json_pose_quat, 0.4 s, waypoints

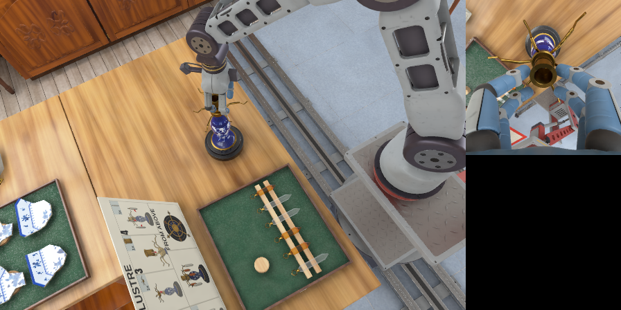R 570 -398 254, 0 0 -100, -65 -76 0, 34, tips 19 -25 146, 18 25 147, -18 24 146, -18 -24 146. Base. Camera 755 135 1037, -15 -42 -89, -87 48 -8
{"arm": {"position": [0.570, -0.398, 0.254], "rotation": [0.001, 0.939, -0.345, 0.001], "gripper": 0.034, "thumb": [0.019, -0.025, 0.146], "index": [0.018, 0.025, 0.147], "middle": [-0.018, 0.024, 0.146], "ring": [-0.018, -0.024, 0.146]}, "base": [0.000, 0.000, 0.000]}

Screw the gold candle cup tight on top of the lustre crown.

{"arm": {"position": [0.567, -0.414, 0.254], "rotation": [0.001, 0.989, 0.145, 0.001], "index": [0.018, 0.025, 0.146], "middle": [-0.018, 0.023, 0.146]}}
